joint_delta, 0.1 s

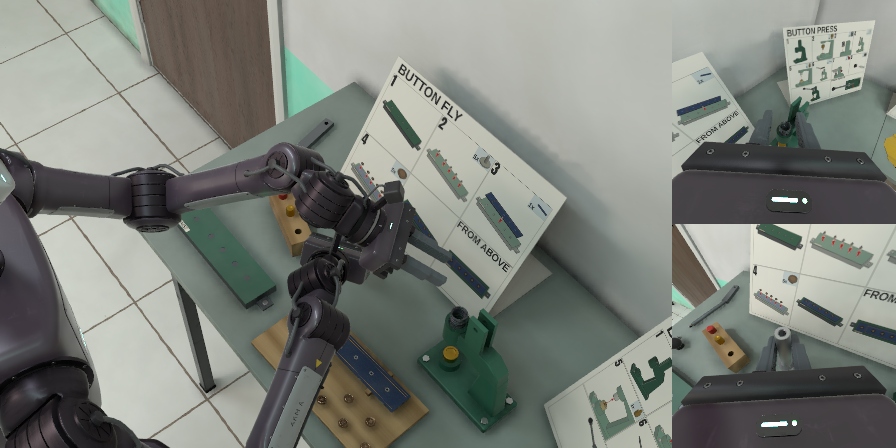R joints 33 19 -41 94 -32 -38 -133, 620 52 128, 65 55 -52, 65 -76 0, 19. L joints 52 -1 -35 81 -47 -51 -125, 653 -149 282, 63 -58 -51, -68 -74 0, 33. Torso joints 712. Base. Camera 165 -725 1388, 28 52 -80, 88 -47 0

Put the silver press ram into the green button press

R493502503510504496507481 L500500500501500499500500 B500500500
